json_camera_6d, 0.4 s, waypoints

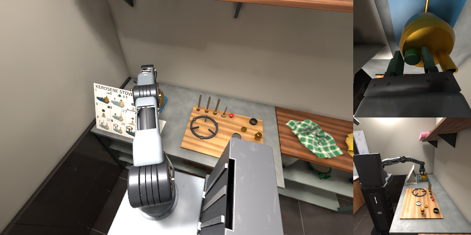R -164 -153 1015, 0 62 79, 12 -78 61, 44. Base. Head -75 52. Camera 835, 0 -61 -79
{"arm": {"position": [-0.164, -0.153, 1.015], "rotation": [-0.992, -0.099, 0.074, 0.123, -0.782, 0.611], "gripper": 0.044}, "base": [0.000, 0.000, 0.000], "head": [-1.308, 0.909]}

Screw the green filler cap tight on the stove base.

{"arm": {"position": [-0.165, -0.153, 1.015], "rotation": [-0.786, 0.487, -0.380, -0.618, -0.619, 0.484], "gripper": 0.044}, "base": [0.000, 0.000, 0.000], "head": [-1.306, 0.909]}
